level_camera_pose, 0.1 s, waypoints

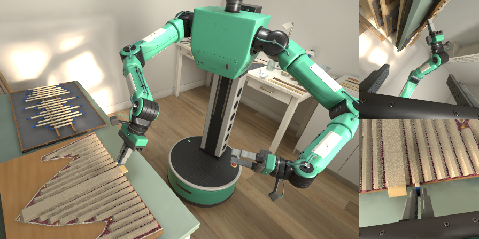R -165 573 540, -39 87 -31, -64 0 77, 7. L 231 501 513, -93 8 37, -27 -82 -50, 110. Base. Camera 628, 5 57 82, 100 -8 0
R459643385461587469436500577007 L558625378407508537473418450110 B500500500

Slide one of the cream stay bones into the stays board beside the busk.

R458643384461587468436500577000 B499500500
